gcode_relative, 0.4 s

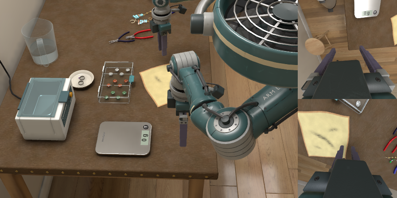R 367 -357 82, 0 0 -100, 40 -92 0, 24. L 291 129 209, 0 0 -100, 0 -100 0, 80. Camera 304 817 1046, 7 -69 -72, -100 -6 -4

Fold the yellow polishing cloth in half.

T1 G91 G1 X0.4 Y0.3 Z-32.9
T2 G91 G1 X0.0 Y-0.2 Z-33.2
